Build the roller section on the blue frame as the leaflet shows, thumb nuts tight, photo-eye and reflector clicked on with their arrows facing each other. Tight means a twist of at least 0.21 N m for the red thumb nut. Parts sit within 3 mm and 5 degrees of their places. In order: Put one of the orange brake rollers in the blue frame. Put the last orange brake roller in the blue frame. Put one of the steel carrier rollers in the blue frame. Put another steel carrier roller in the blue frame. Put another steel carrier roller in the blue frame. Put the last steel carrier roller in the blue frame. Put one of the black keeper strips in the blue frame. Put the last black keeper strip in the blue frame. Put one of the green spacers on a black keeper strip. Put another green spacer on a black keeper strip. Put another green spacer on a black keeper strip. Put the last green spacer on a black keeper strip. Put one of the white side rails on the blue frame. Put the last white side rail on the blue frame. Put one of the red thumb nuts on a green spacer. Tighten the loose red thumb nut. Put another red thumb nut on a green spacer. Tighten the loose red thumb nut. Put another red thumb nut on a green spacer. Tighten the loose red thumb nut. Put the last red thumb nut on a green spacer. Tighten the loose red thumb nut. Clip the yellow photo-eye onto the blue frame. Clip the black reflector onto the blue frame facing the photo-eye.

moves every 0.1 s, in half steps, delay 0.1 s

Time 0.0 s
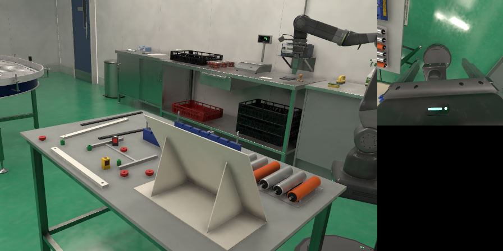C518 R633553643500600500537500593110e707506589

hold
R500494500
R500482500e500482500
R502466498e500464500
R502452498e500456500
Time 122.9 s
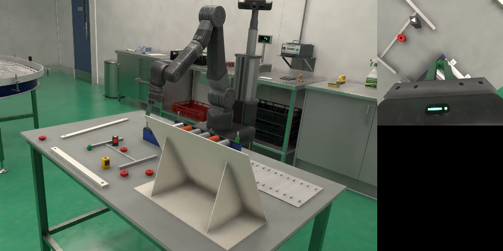C518 R454612616474597498493500600016e526492652

R500524500
R502534500
R502542502
R500538502
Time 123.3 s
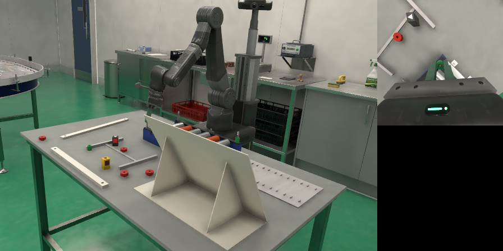C518 R454618616474597499493500600016e522494649

R500528502
R502514500
hold
hold
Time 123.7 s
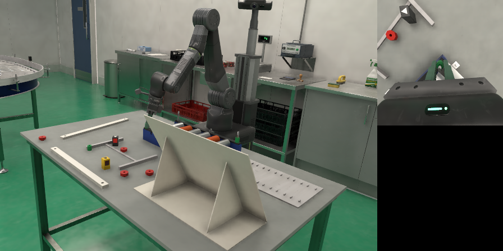C518 R454624616474597499493500600016e519496645

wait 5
R500500500500500500516
hold
hold
hold
hold
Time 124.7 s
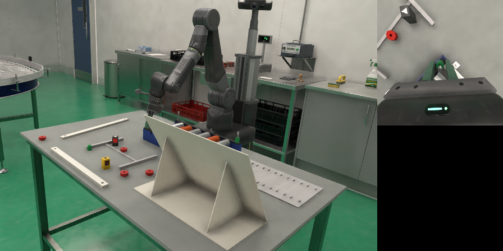C518 R454625616474597499493500600032e519496645

R502498502
R502490502
R502472500
R500450500
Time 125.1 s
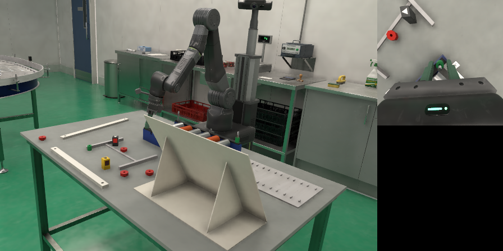C518 R454623616474597499493500600032e519496646

R500432500
R494430496500504500500
R479448485498510498500
R459476472496518494500
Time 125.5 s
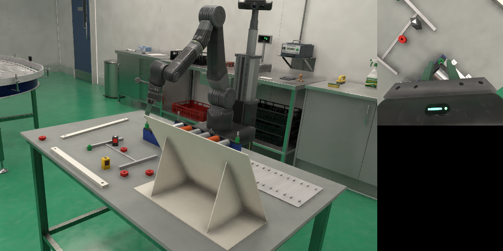C518 R452609615474597499496500600032e526492652

R436504457494526490500
R423520448493532488500
R419526444493534488500
R419524444494534490500
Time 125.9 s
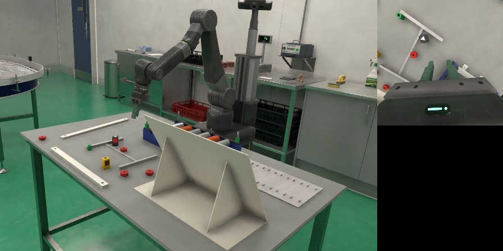C518 R438611605482598499517504599032e516497645

R419524444496534490500
R419524444496536490500
R419526444496536490500
R419524444496534490500
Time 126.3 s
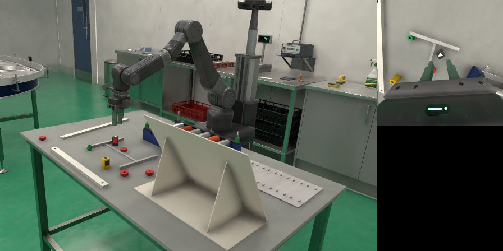C518 R420616592490599500543505590032e499510632

R419524444498534490500
R423528446498534492500
R430536449498532492500
R444538461500524494500
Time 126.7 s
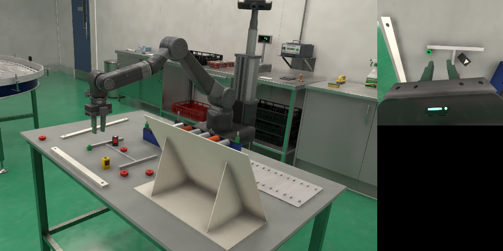C518 R402623580498600500565502576032e483529622

R467536478500514498500
R488528491498506500500
R498518498
R502510500
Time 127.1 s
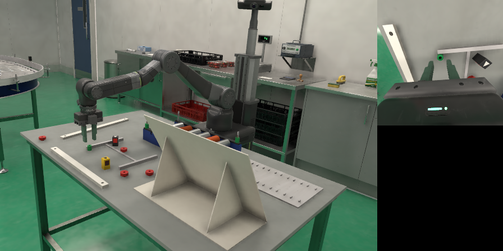C518 R396630575500600500572500569032e475544617

hold
hold
hold
hold
R502510502
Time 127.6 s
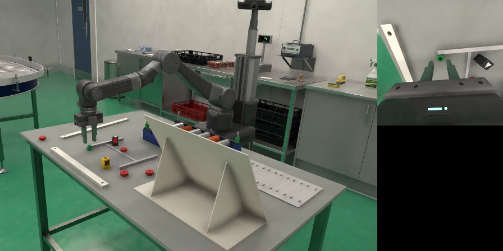C518 R396631575500600500572500570032e475545617

R502522504
R502532504
R502534502
R502528500
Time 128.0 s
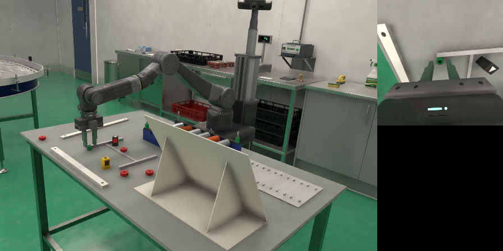C518 R396637576500600500572500570032e474546616

R502518502
R502508502
hold
hold
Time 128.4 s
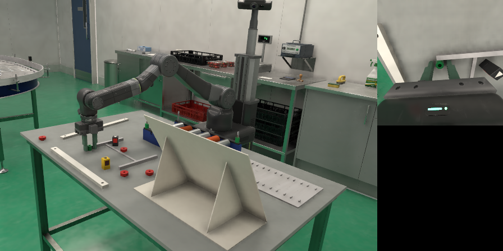C518 R396641576500600500572500570032e473548616

R502498500500500500474
hold
hold
hold
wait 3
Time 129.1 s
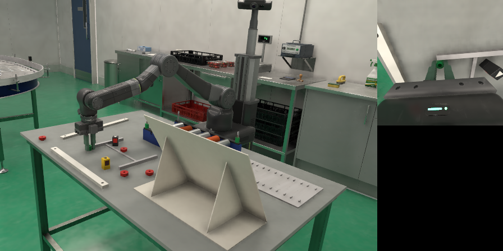C518 R396641576500600500572500570016e473548616

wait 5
R502498502
hold
hold
R502478502
R504456504
R514430509
